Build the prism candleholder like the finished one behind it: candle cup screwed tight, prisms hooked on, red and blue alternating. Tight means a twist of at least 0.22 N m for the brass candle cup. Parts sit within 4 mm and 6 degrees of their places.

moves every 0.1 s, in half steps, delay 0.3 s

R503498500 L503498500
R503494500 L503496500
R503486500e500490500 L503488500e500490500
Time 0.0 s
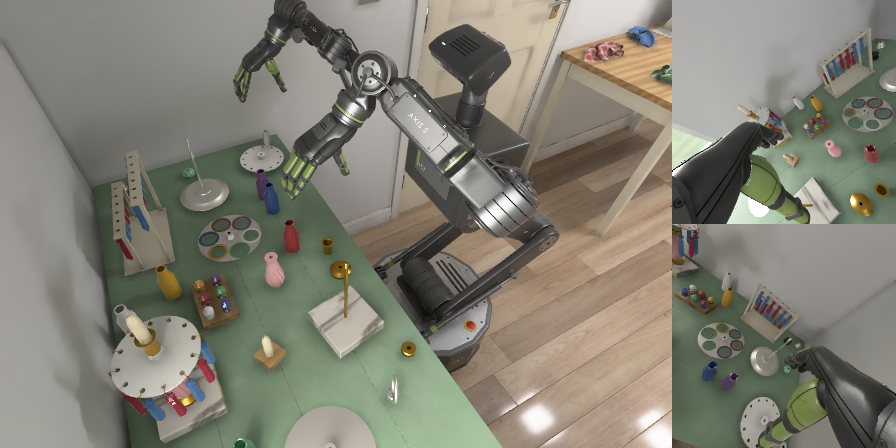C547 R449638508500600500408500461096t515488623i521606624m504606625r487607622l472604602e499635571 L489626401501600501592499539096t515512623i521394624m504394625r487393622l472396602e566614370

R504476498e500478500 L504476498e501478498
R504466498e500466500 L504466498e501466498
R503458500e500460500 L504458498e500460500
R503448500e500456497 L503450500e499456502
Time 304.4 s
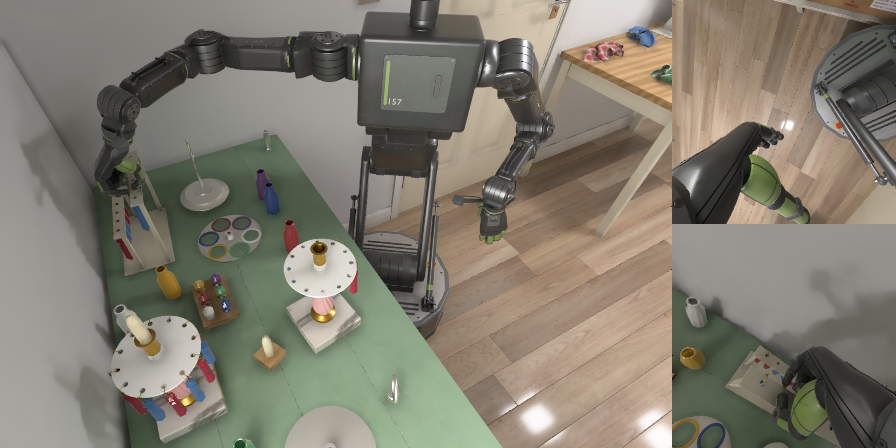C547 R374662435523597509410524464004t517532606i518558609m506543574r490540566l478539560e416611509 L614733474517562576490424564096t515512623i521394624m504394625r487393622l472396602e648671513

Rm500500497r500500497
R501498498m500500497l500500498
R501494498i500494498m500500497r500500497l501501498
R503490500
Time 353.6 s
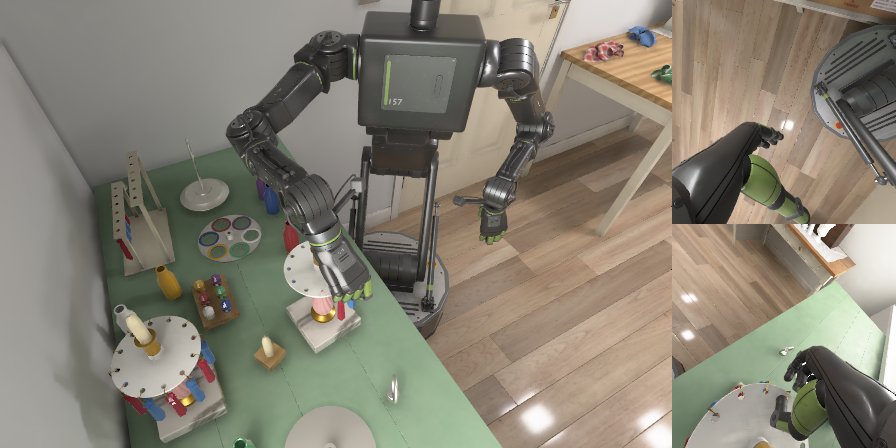C547 R502663365488597519570522432011t517528606i518565607m506543574r490540566l479539559e454624435 L614733474517562577490424564096t515512623i521394624m504394625r487393622l472396602e648671513

R507488517498472503500
R505492511498476503500
R503500507499482502500
R499508504500488500500
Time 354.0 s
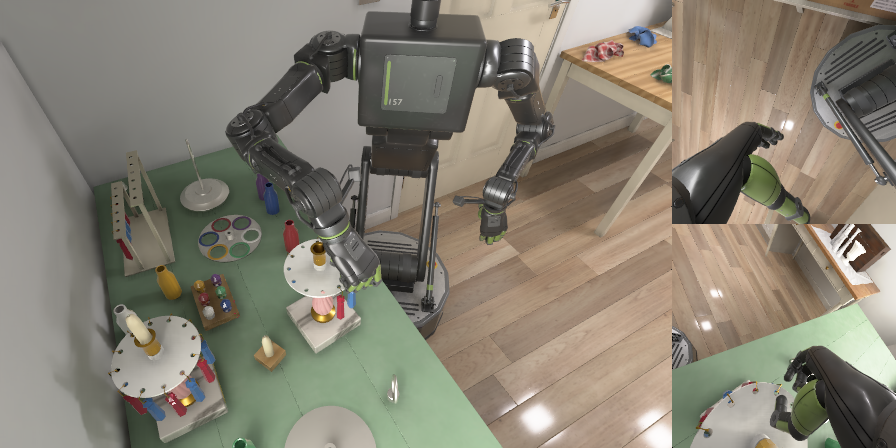C547 R505662370481597514583523450011t517528606i518565607m506543574r490540566l479539559e454624435 L614733474517562576490424564096t515512623i521394624m504394625r487393622l472396602e648671513

R498508503
R499502502
hold
hold
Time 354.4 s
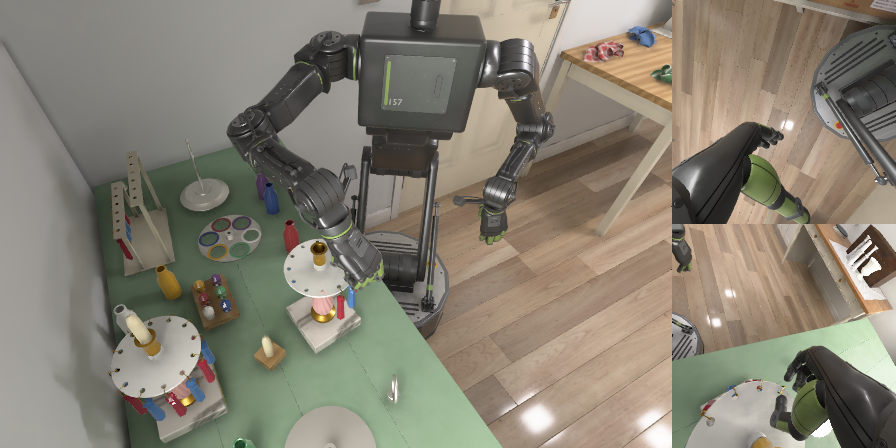C547 R505662371478597510588524460011t517528606i518565607m506543574r490540566l479539559e455624434 L614733474517562577490424564096t515512623i521394624m504394625r487393622l472396602e648671513

R499498502500504500500
R500500500500508500500
R500502500499510502500
R499502502499510502500
R499500502498510499500
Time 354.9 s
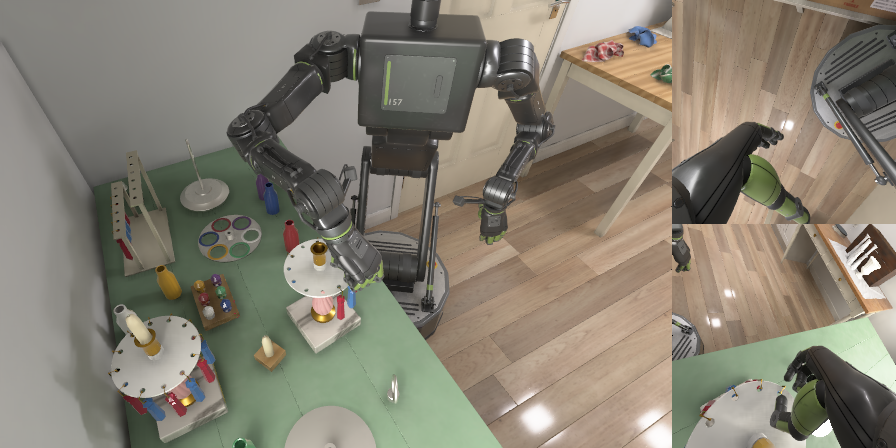C547 R505663370478597511588524458011t517528606i518565607m506543574r490540566l479539559e455624434 L614733474517562577490424564096t515512623i521394624m504394625r487393622l472396602e648671513

R500500500498510499500
R500502500500510500500
R499502502500508500500
R499502502500508500500
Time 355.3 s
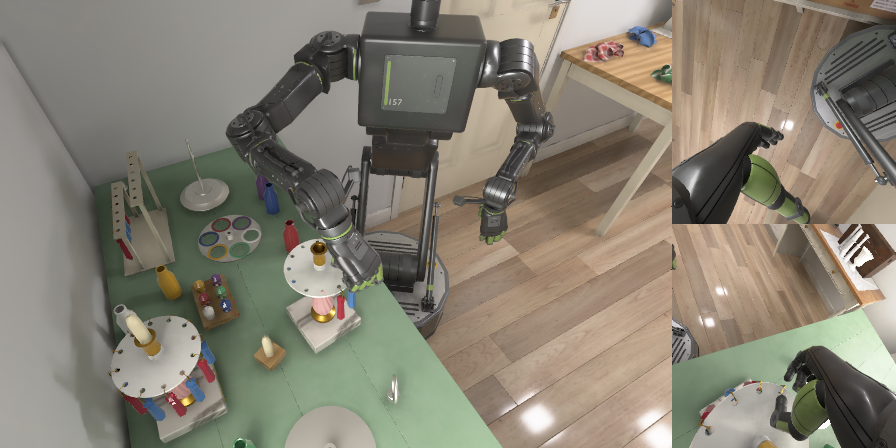C547 R505663370479597512584524452011t517528606i518565607m506543574r490540566l479539559e454624435 L614733474517562577490424564096t515512623i521394624m504394625r487393622l472396602e648671513

R499504502500506500500
R499508502
R499508502
R499504502
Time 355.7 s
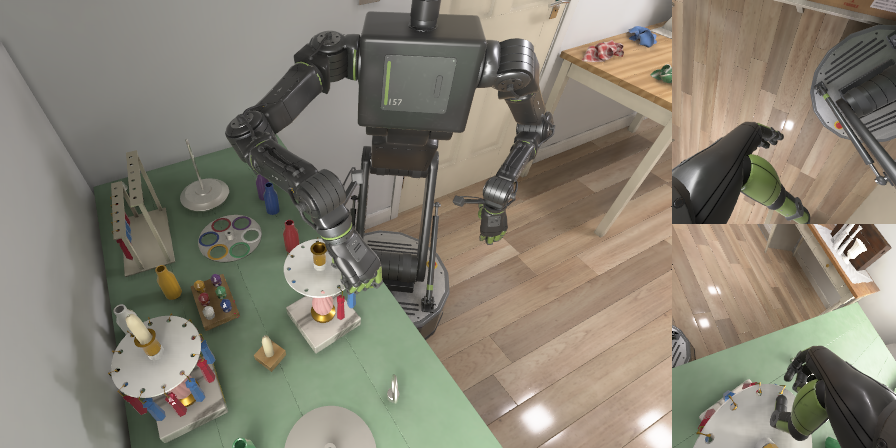C547 R505664370480597513581524446011t517528606i518565607m506543574r490540566l479539559e454625435 L614733474517562577490424564096t515512623i521394624m504394625r487393622l472396602e648671513

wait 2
Rt500504500i500495500
R500500503
hold
Rt500502501i500495500
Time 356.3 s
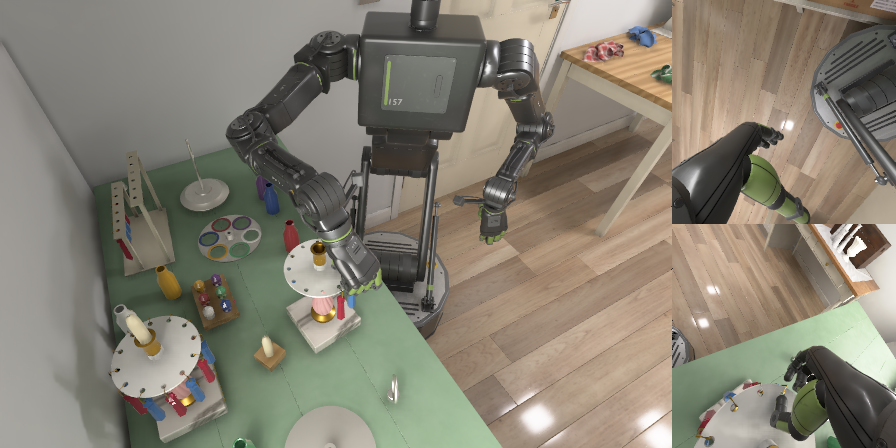C547 R505666370480597513581524446011t517528606i518565607m506543574r490540566l479539559e453625435 L614733474517562576490424564096t515512623i521394624m504394625r487393622l472396602e648671513

Rt500502501
Rt500498501i500495500
Rt500499500i500499499
Rt501502499i501497498m500500499r500500499l500500499
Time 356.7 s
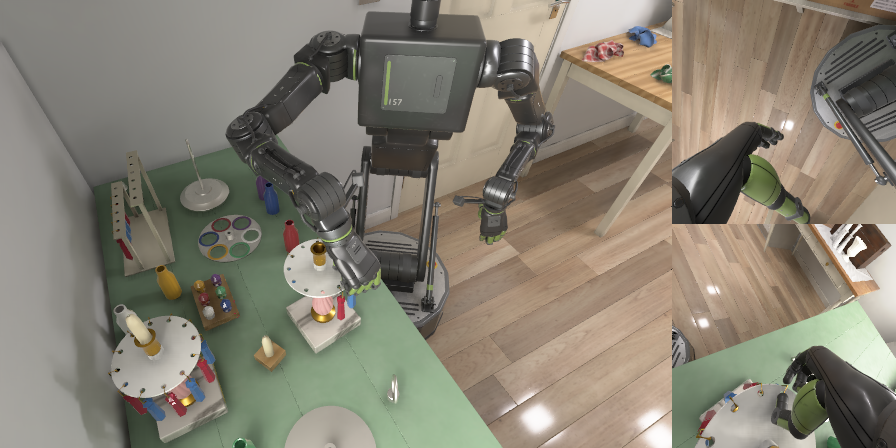C547 R505666370480597513581524446005t517532606i518561608m506543574r490540566l479539559e453626435 L614733474517562576490424564096t515512623i521394624m504394625r487393622l472396602e648671513

Rt501504498i501496497m500500497r500500497l501500497
Rt501503499i501497498
Ri501495498m500500497r500500497
R499498502m500500497r500500497l500500498
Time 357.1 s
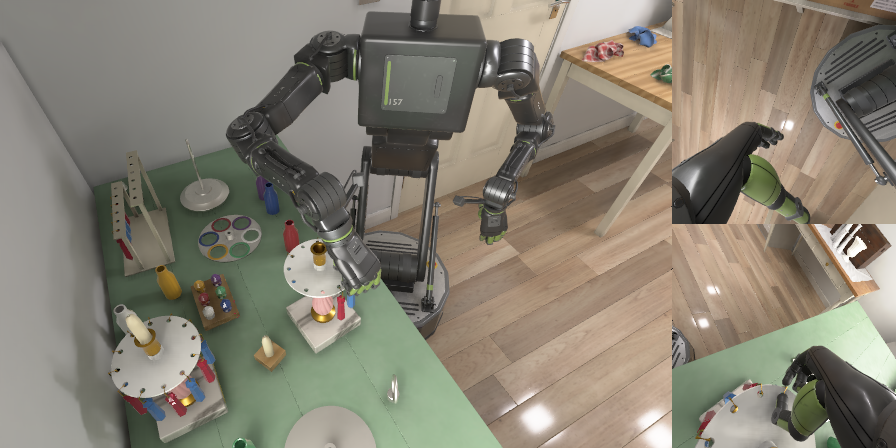C547 R505666370480597513581524446004t517531606i518559608m506543574r490540565l479539559e454626435 L614733474517562577490424564096t515512623i521394624m504394625r487393622l472396602e648671513

Rm500500497l500500498
Rt499502499m500500497r500501498
R500496503m500500497r499501498l500501498
R500492503
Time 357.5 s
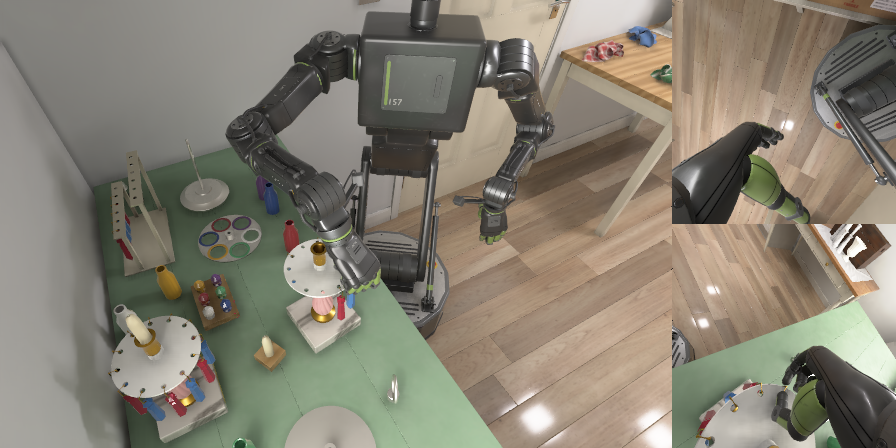C547 R505666370480597513581524446003t518533606i519559608m506544570r491540562l479539556e453625435 L614733474517562576490424564096t515512623i521394624m504394625r487393622l472396602e648671513

R499490502
Ri501495497m500501498r500501498l500501499
R499496502t500504498i501493497l500501498
hold
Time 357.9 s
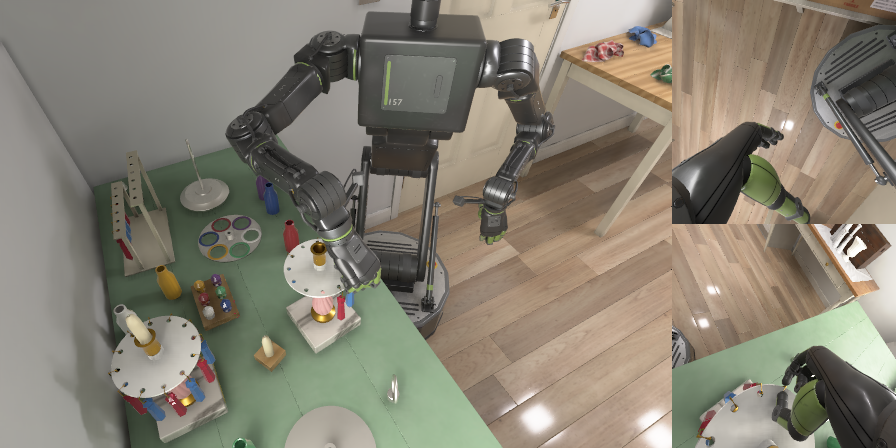C547 R505665370480597513581524446003t518533606i519559608m506544566r490541559l479540554e454625435 L614733474517562577490424564096t515512623i521394624m504394625r487393622l472396602e648671513

Ri500494497m500501498r500501498
R499494502
R499488502
R502486501
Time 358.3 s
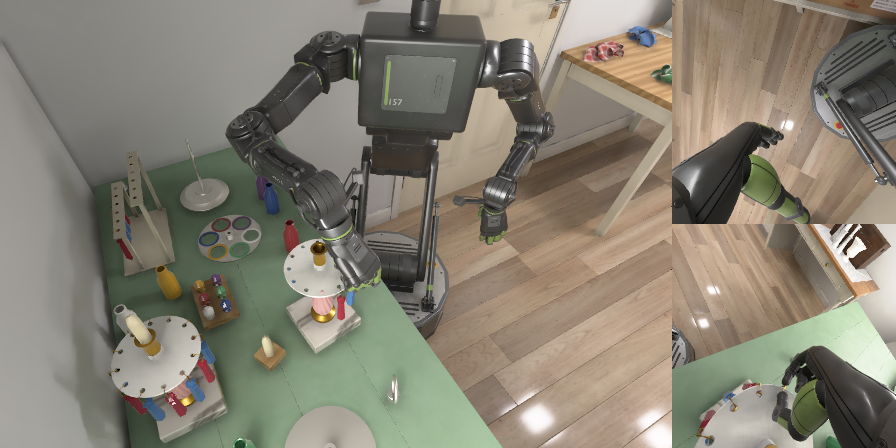C547 R505664370480597513581524446003t518533606i519558608m506545565r490542557l478541552e454625435 L614733474517562577490424564096t515512623i521394624m504394625r487393622l472396602e648671513

R506486499
R511490498
R518494496
R519496494500498500500
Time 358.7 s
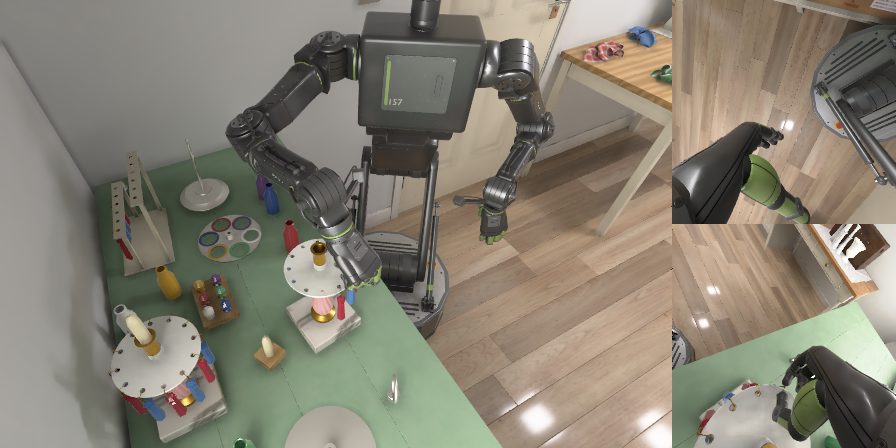C547 R505663370480597513581524446004t518533607i518558608m506545563r490542556l478541551e454624435 L614733474517562577490424564096t515512623i521394624m504394625r487393622l472396602e648671513

R515498496500494500500
R511500498500490500500
R507500500500488500500
R507498500498488499500
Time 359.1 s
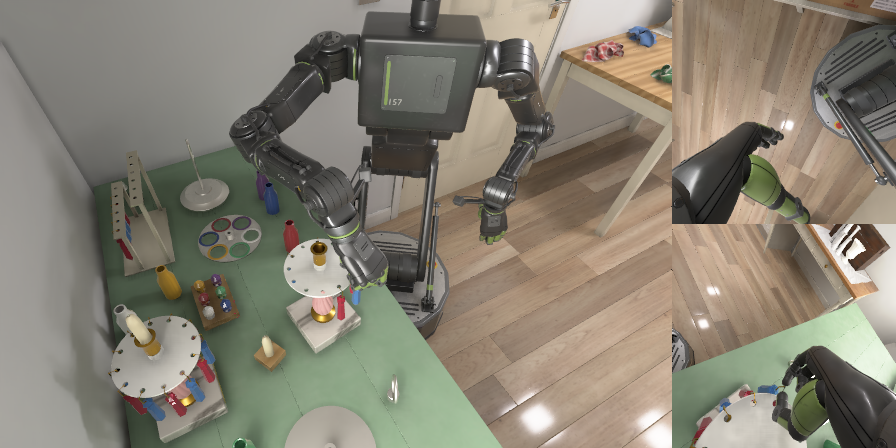C547 R509662368480597513581524447004t518533607i518558608m506545563r490542556l478541551e457623433 L614733474517562577490424564096t515512623i521394624m504394625r487393622l472396602e648671513

R508498499498488499500
R508500499500488500500
R509500501500490500500
R506500502500492500500
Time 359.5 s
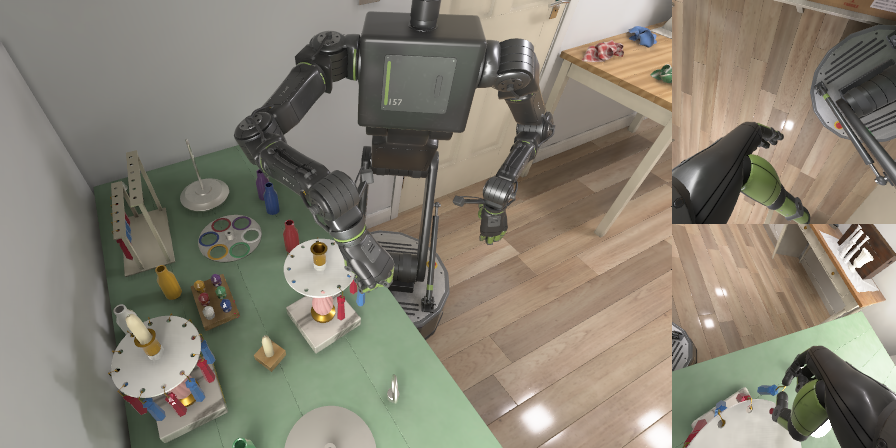C547 R511662368479597511585524453004t518533607i518558608m506545563r490542556l478541551e459624432 L614733474517562577490424564096t515512623i521394624m504394625r487393622l472396602e648671513

hold
hold
R499496502
hold
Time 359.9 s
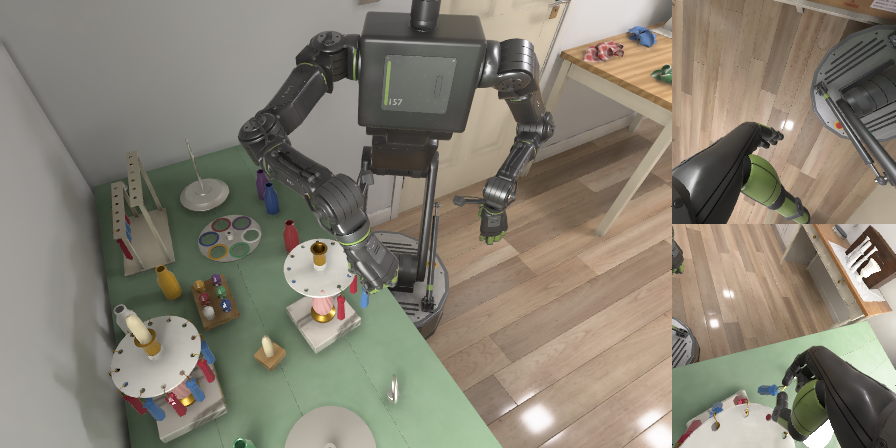C547 R513663367478597510589524460004t518533607i518558608m506545563r490542556l478541551e461624431 L614733474517562577490424564096t515512623i521394624m504394625r487393622l472396602e648671513

R492496504498498499500
R481496509498492499500
R475496511497490498500
R477496511497490498500
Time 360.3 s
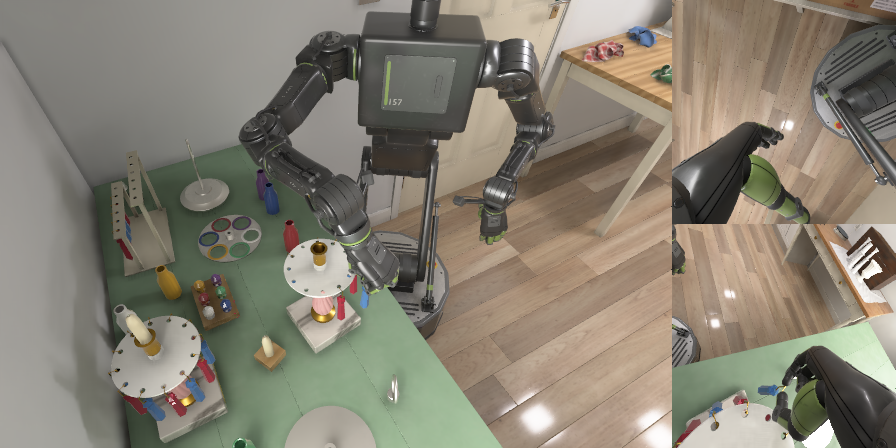C547 R513662367478597510589524460004t518533607i518558608m506545563r490542556l478541551e462624430 L614733474517562577490424564096t515512623i521394624m504394625r487393622l472396602e648671513

R480498510500494497500
R484498508
R487500508e487492505
R491500506e489492505
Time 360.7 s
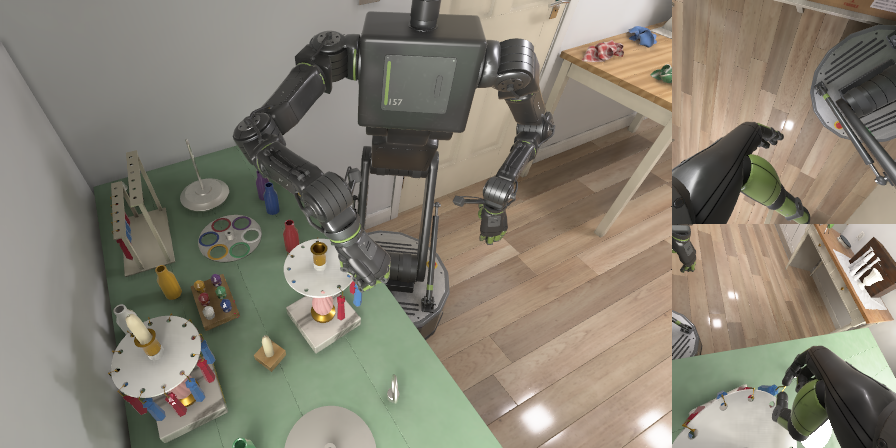C547 R508662368479598506591522466004t518533607i518558608m506545563r490542556l478541551e458624433 L614733474517562577490424564096t515512623i521394624m504394625r487393622l472396602e648671513

R495500504e495500504
R499504502
R499506502
R499504502
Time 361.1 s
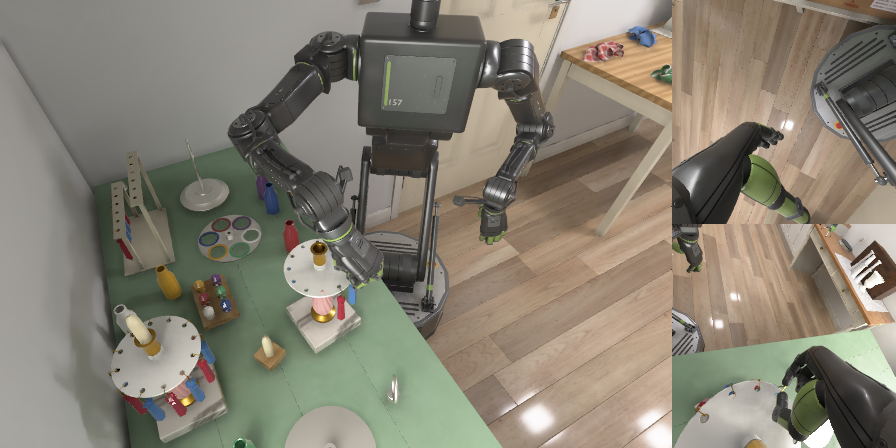C547 R506663370480598507592521467004t518533607i518558608m506545563r490542556l478541551e455624434 L614733474517562577490424564096t515512623i521394624m504394625r487393622l472396602e648672513

R499506502
R499506502
R499504502
R499502502
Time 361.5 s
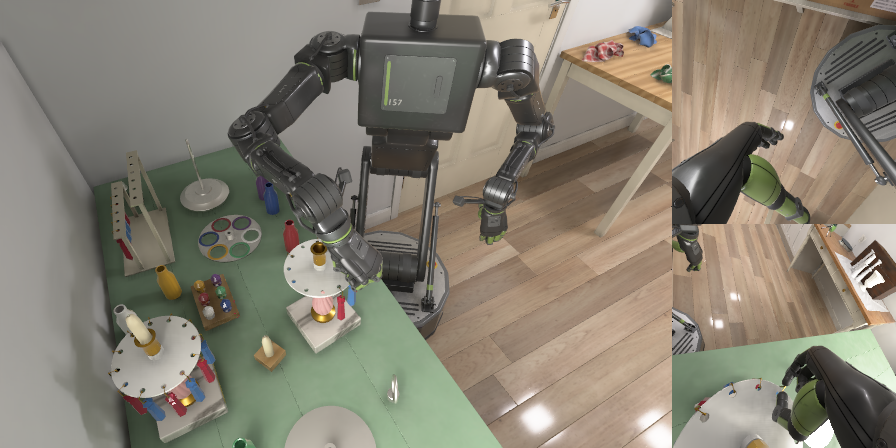C547 R506664370480598507592522467004t518533607i518558608m506545563r490542556l478541551e455625434 L614733474517562577490424564096t515512623i521394624m504394625r487393622l472396602e648672513

R500502503
hold
hold
Rt500503498i501496499r500501500
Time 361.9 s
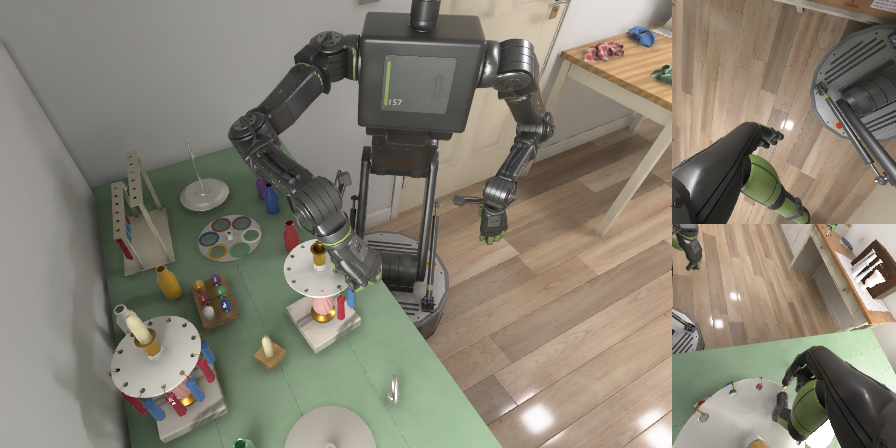C547 R506665369480598507592522467004t518533607i518558608m506545563r490542556l478541551e455625434 L614733474517562577490424564096t515512623i521394624m504394625r487393622l472396602e648671513

Rt500501499i500499499r500501500
Rt500499500i500501500r500499500
Rt500496502i499503500r500499500
Rt500494502i499505500
Rt500493501i499507500m500499505r500498503l500499501
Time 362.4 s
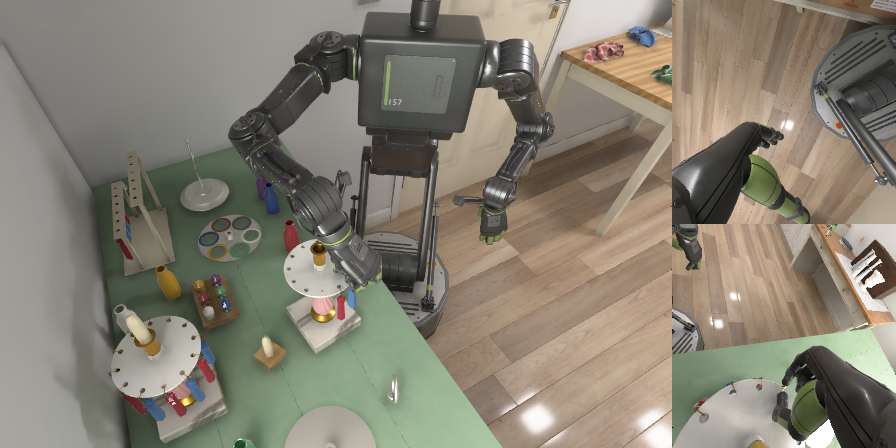C547 R506665370480598507592521467004t518533606i518558608m506545563r490543556l478541551e455625434 L614733474517562576490424564096t515512623i521394624m504394625r487393622l472396602e648672513

Rt500493500m500498507r500499506l501498505
Rm500498507r500499506l500499504
Rm500500506l500499503
R500492500m500500504r500500502l500500502
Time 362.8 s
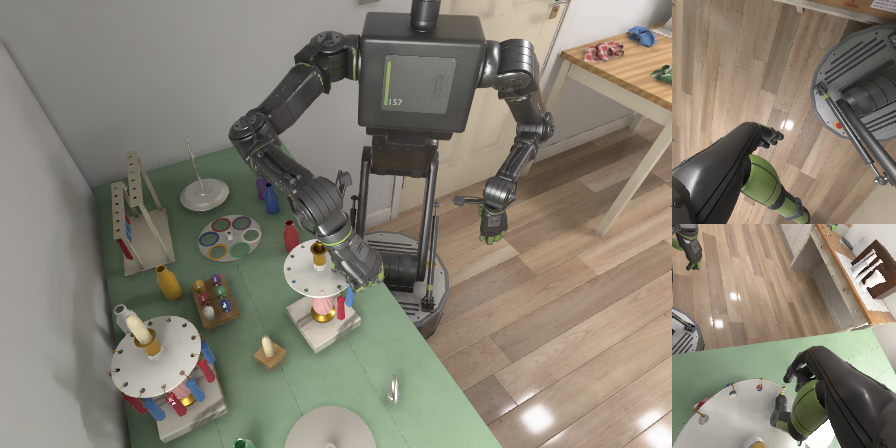C547 R506665370479598507592522467012t518527607i517564608m506545565r490541558l478541552e455625434 L614733474517562576490424564096t515512623i521394624m504394625r487393622l472396602e648672513

R502486501t499500500m500500503r500500502
R504482501t500503500i500499500m500500502r500500502l501500502
R503482502t500504500r500500502
R502488501r500500502l500500502
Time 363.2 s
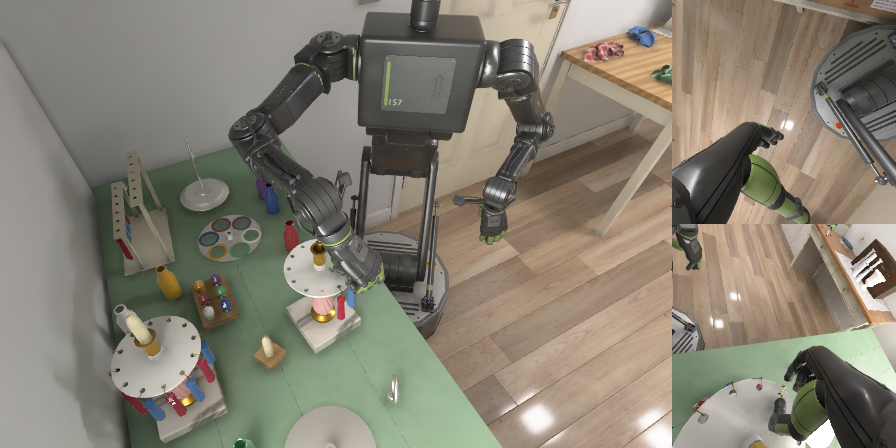C547 R506665369479598507592522467016t518524607i517566608m506543573r490540563l478539556e455625434 L614733474517562577490424564096t515512623i521394624m504394625r487393622l472396602e648672513

Rl500500502
hold
hold
hold
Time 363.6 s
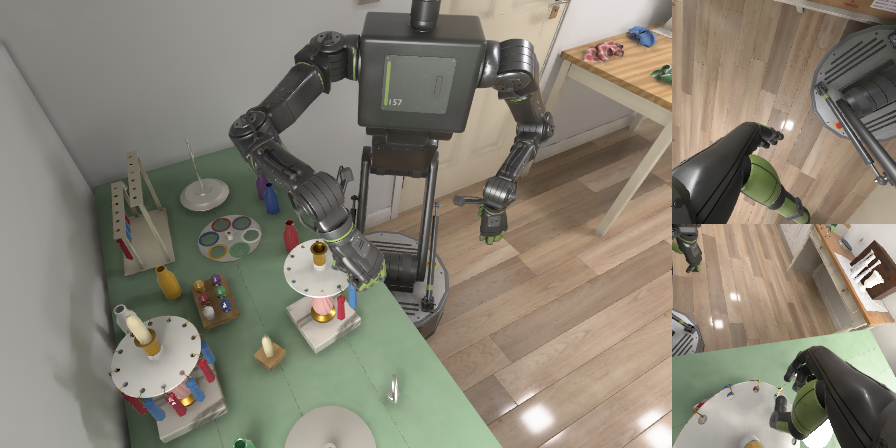C547 R506662369480598507592522467012t517528607i517566608m506543574r490540566l479539559e456624434 L614733474517562577490424564096t515512623i521394624m504394625r487393622l472396602e648672513

hold
hold
hold
hold
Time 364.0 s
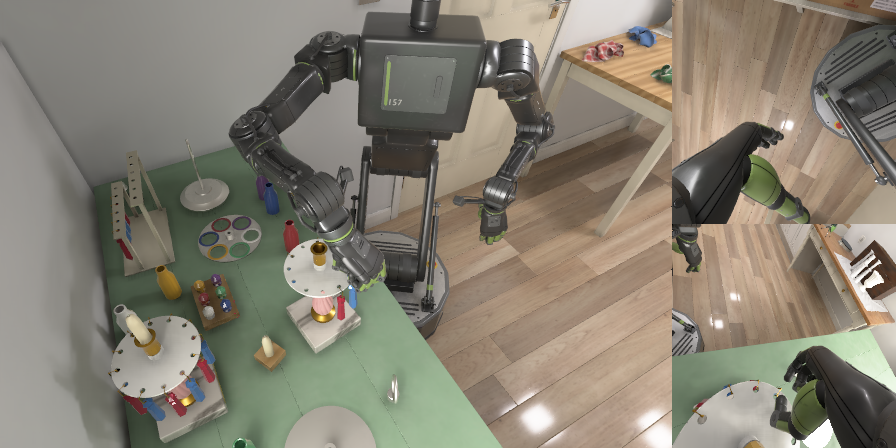C547 R506662369480598507592522467011t517528607i517566608m506543574r490540566l479539560e456624434 L614733474517562577490424564096t515512623i521394624m504394625r487393622l472396602e648672513

hold
hold
hold
hold
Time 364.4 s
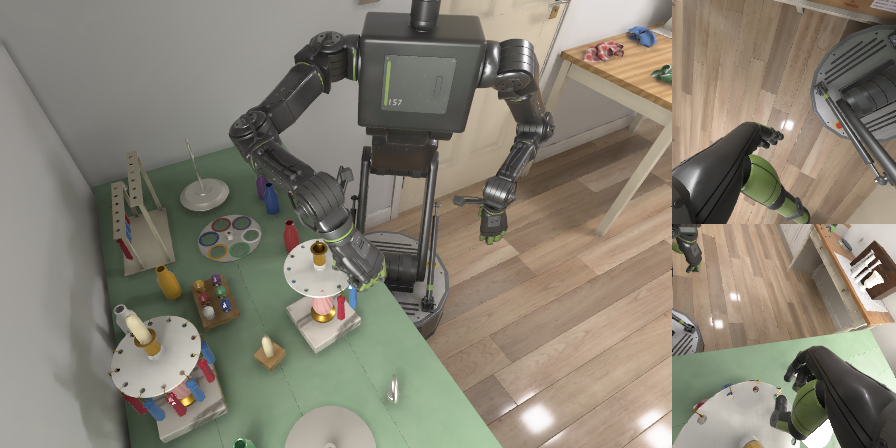C547 R506662369480598507592522467011t517528607i517566608m506543574r490540566l479539560e456624434 L614733474517562577490424564096t515512623i521394624m504394625r487393622l472396602e648672513

hold
hold
hold
R496478502
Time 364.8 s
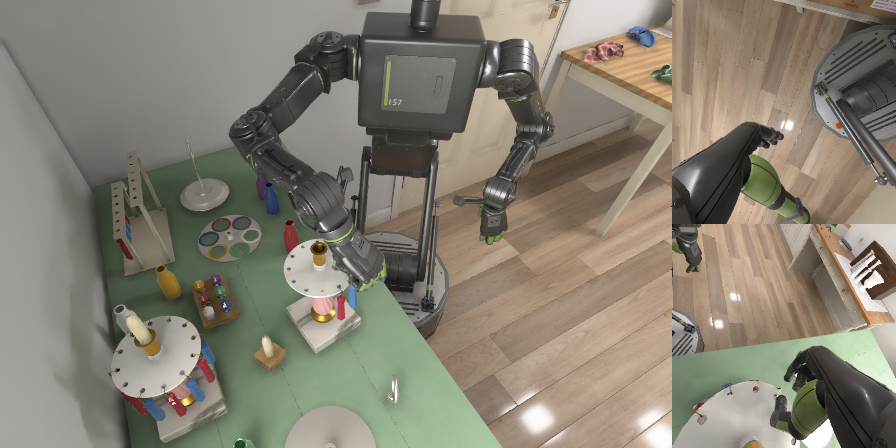C547 R506662369480598507592522467011t517528607i517566608m506543574r490540566l479539560e456624434 L614733474517562577490424564096t515512623i521394624m504394625r487393622l472396602e648672513

R493460503
R484448501499506502500
R470448501499512502500
R452454502500520500500
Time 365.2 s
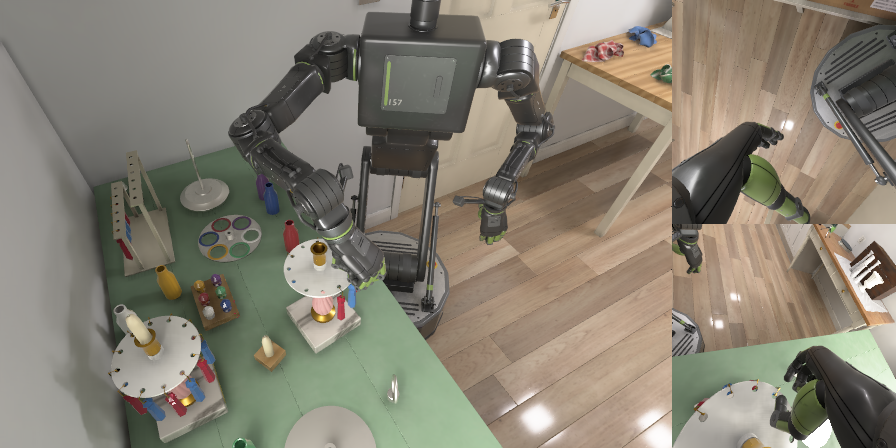C547 R506659369480598507592521467011t517528607i517566608m506543574r490540566l479539560e456623433 L614733474517562577490424564096t515512623i521394624m504394625r487393622l472396602e648672513

R433466504500526500500
R417476507500530500500
R407486513500534500500
R402494516500536500500e444496548
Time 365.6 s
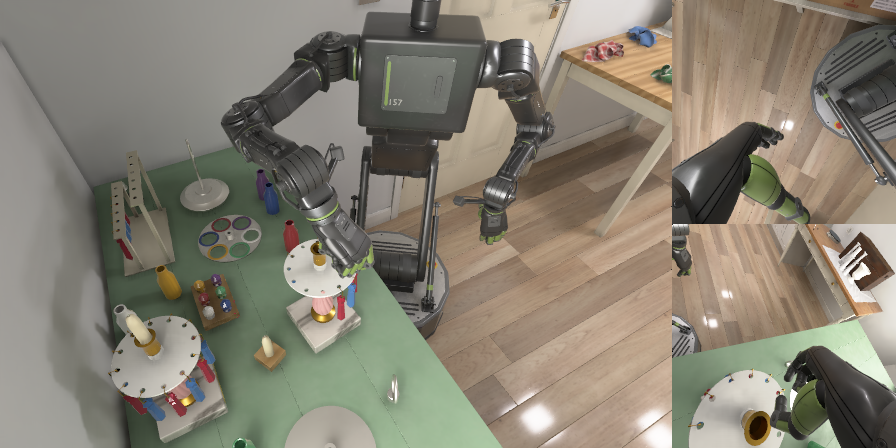C547 R498650369480598509587522456011t517528607i517566608m506543574r490540566l479539560e452618435 L614733474517562577490424564096t515512623i521394624m504394625r487393622l472396602e648672513

R401498518500536500500e446492548
R402500521500536500500
R404502525502538501500
R404502525502538501500
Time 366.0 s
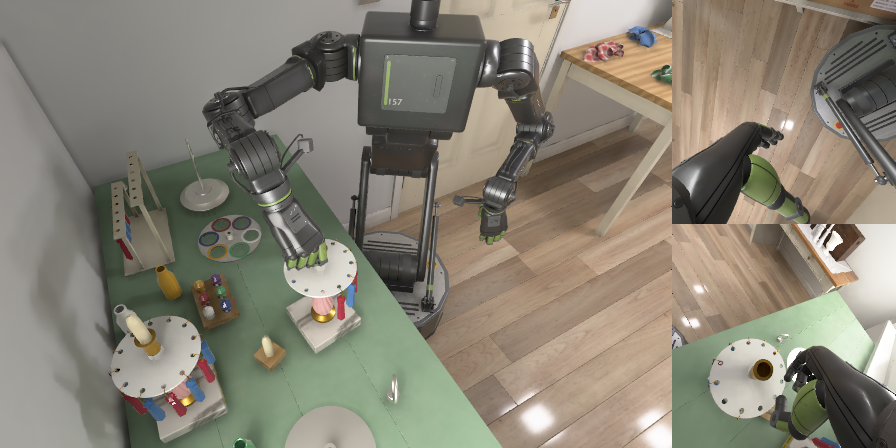C547 R478647372483598513573522435011t517528607i517566608m506543574r490540566l479539560e441617443 L614733474517562577490424564096t515512623i521394624m504394625r487393622l472396602e648671513

R404504525500536500500
R404504527500536500500
R405504530502536501500
R406504531502536501500
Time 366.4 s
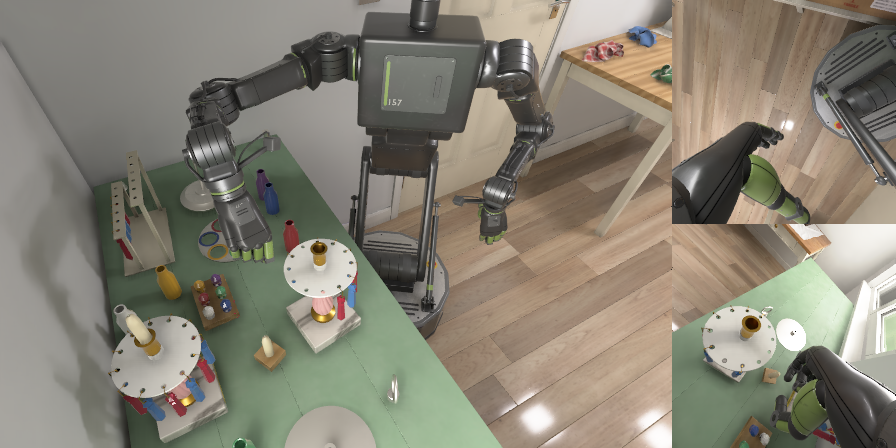C547 R456648378488598518552522418011t517528607i517566608m506543574r490540566l479539560e431617455 L614733474517562576490424564096t515512623i521394624m504394625r487393622l472396602e648672513

R408504533500536500500
R406504536499536502500e476492551
R407504537500536503500e480490549
R411504539502538501500e483492544
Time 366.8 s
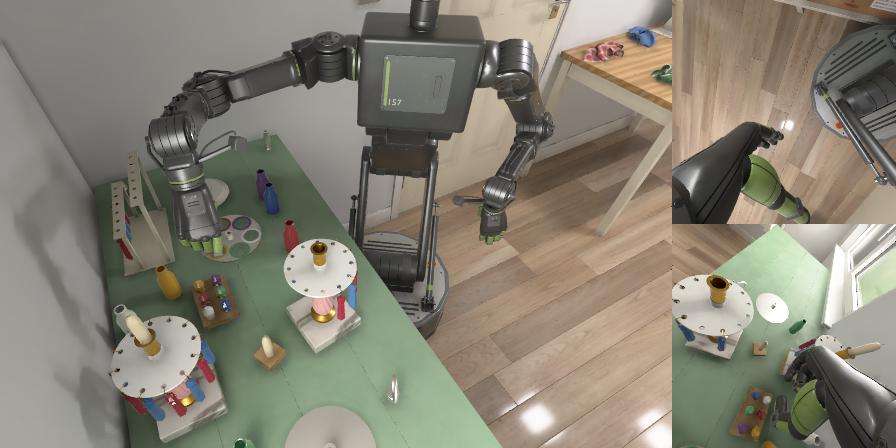C547 R436650384494597521528522407011t517528607i517566608m506543574r490540566l479539560e425617466 L614733474517562576490424564096t515512623i521394624m504394625r487393622l472396602e648672513

R412506540500538500500
R411506542500536500500
R413504543500536500500
R416504546502536501500
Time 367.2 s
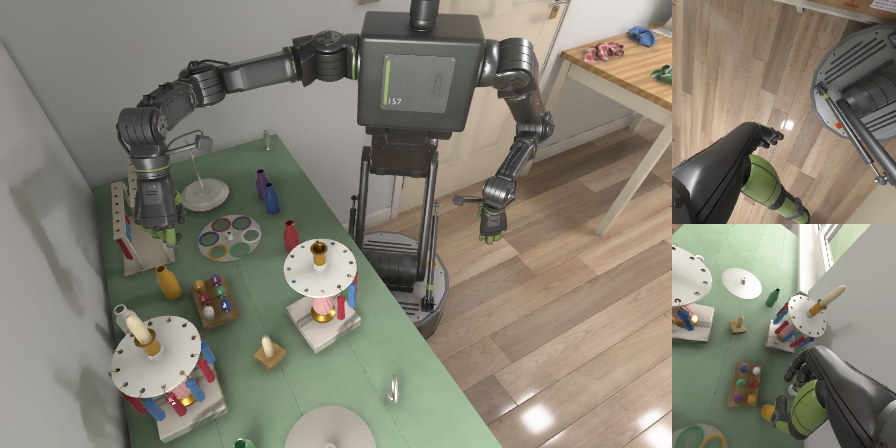C547 R415651393500597523500523403011t517528607i517566608m506543574r490540566l479539560e420616476 L614733474517562576490424564096t515512623i521394624m504394625r487393622l472396602e648671513

R416506548502536501500
R418506550502536501500
R420506551499536502500
R422508555499536502500
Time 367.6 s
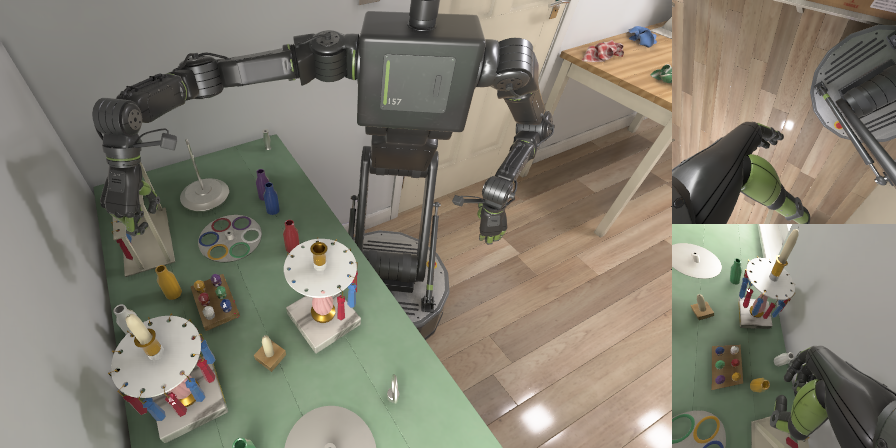C547 R396653403506597522474523406011t517528607i517566608m506543574r490540566l479539560e418615485 L614733474517562576490424564096t515512623i521394624m504394625r487393622l472396602e648671513

R422508557502538501500
R427510558502538501500
R430512560500536500500
R432514564500536500500
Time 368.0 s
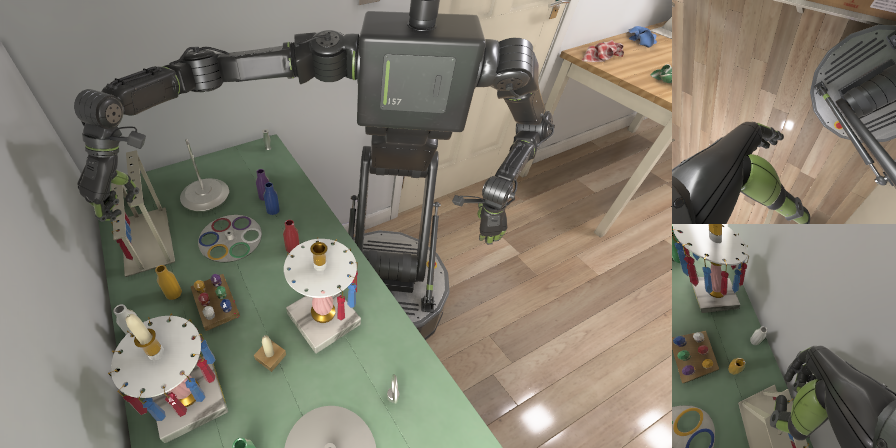C547 R378655415512597520449523417011t517528607i517566608m506543574r490540566l479539560e417614492 L614733474517562576490424564096t515512623i521394624m504394625r487393622l472396602e648671513

R433516570500536500500
R438524573502536501500
R444532575502536501500
R455542573500534500500
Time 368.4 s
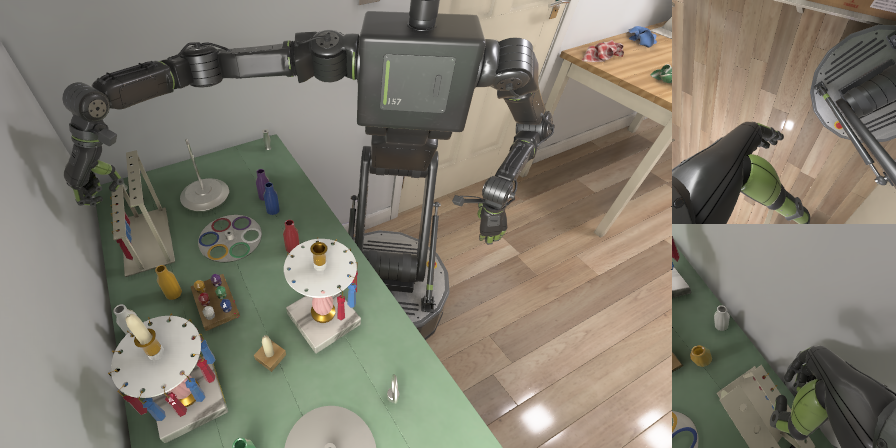C547 R363658429518597515428524435011t517528607i517566608m506543574r490540566l479539560e416614497 L614733474517562576490424564096t515512623i521394624m504394625r487393622l472396602e648671513

R466550569500528500500
R479556554502520501500
R489558536502514501500
R497550518
